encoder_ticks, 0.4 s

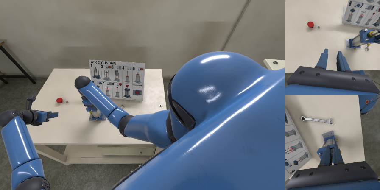R joints -3 30 79 0 -108 -31, 608 -193 170, 1 -1 -100, -55 84 -1, 12. L joints -10 40 60 26 -77 132, 723 9 207, 31 -48 -82, -84 -54 0, 30. Torso joints 842. Base. Head -48 52. Camera 82 -56 876, 41 -46 -79, -74 -67 0
2019,2387,2949,2044,816,1700,12,1936,2507,2733,2340,1175,3551,30,842,0,0,2048,1501,2640

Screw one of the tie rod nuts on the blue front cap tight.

2007,2389,2948,2038,810,2337,0,1936,2505,2738,2340,1173,3552,30,842,0,0,2048,1502,2640
